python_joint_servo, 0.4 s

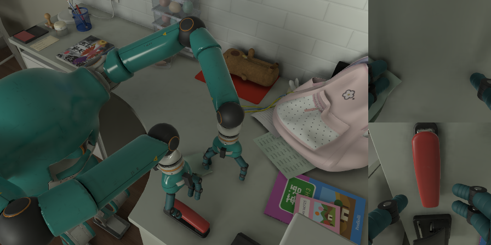R joints 144 36 -88 91 96 -83 -4, 531 61 97, 26 0 -97, 1 100 0, 53, tips 0 -35 145, 12 35 146, -12 35 146. L joints -26 141 53 96 -63 63 46, 542 264 20, 6 -6 -100, 99 13 5, 99, tips 0 59 146, 12 -58 146, -12 -57 146. Torso joints 269. Camera 754 -259 829, -40 56 -73, 82 57 -1
right.servo_j([2.509, 0.632, -1.529, 1.595, 1.675, -1.447, -0.066])
right.gripper.move(0.053)
right.move_thumb(0.000, -0.035, 0.145)
right.move_index(0.012, 0.035, 0.146)
right.move_middle(-0.012, 0.035, 0.146)
left.servo_j([-0.459, 2.465, 0.923, 1.672, -1.094, 1.108, 0.803])
left.gripper.move(0.099)
left.move_thumb(0.000, 0.059, 0.146)
left.move_index(0.012, -0.058, 0.146)
left.move_middle(-0.012, -0.057, 0.146)
torso.move(0.269)

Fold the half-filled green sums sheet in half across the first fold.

right.servo_j([2.439, 0.621, -1.560, 1.633, 1.599, -1.392, -0.021])
right.gripper.move(0.049)
right.move_thumb(0.000, -0.034, 0.146)
right.move_index(0.012, 0.033, 0.147)
right.move_middle(-0.012, 0.033, 0.147)
left.servo_j([-0.459, 2.464, 0.922, 1.674, -1.097, 1.104, 0.805])
left.move_thumb(0.000, 0.058, 0.146)
left.move_index(0.012, -0.057, 0.147)
left.move_middle(-0.012, -0.057, 0.147)
